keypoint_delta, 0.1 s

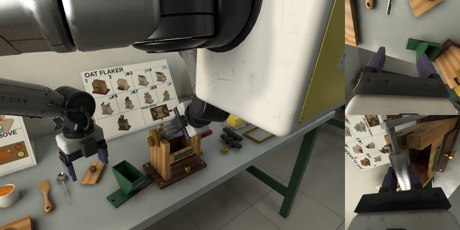R 18 326 559, -41 68 61, 38 73 -56, 30. L -223 362 427, 0 100 0, 69 0 72, 75. Base. Camera 1349, 0 45 89, 100 1 0

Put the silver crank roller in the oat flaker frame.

R500503500511522483489478517 L500500500 B500500500
